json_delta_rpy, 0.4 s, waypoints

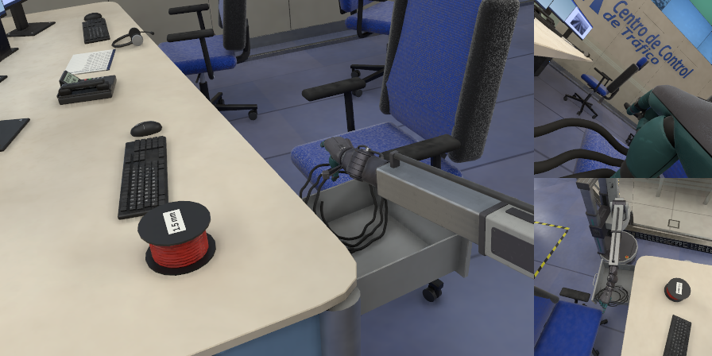R 231 -963 719, -1 -60 -80, -3 -80 60, 65, tips 15 -10 122, 15 103 119, 6 36 87, -9 32 78, -18 32 70. Camera 774 372 1555, -21 -83 -52, -95 31 -9

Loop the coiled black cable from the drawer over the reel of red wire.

{"arm": {"position": {"x": -0.4, "y": -1.6, "z": -6.1}, "rotation": {"roll": 0.4, "pitch": 0.0, "yaw": 0.0}, "grip": 0.69, "thumb": {"thumb_x": 0.1, "thumb_y": 0.0, "thumb_z": 0.0}, "index": {"index_x": 0.0, "index_y": 0.2, "index_z": 0.1}, "middle": {"middle_x": -0.2, "middle_y": 0.4, "middle_z": -0.1}, "ring": {"ring_x": -0.3, "ring_y": -0.7, "ring_z": -1.2}, "little": {"little_x": 0.6, "little_y": 0.7, "little_z": 0.3}}}
